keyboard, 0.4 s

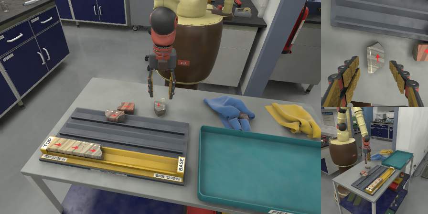R 16 484 626, 0 100 0, -100 0 -3, 63. Base. Camera 583, 2 67 74, 100 -3 0

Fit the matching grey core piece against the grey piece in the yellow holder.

> a1 f13 w1
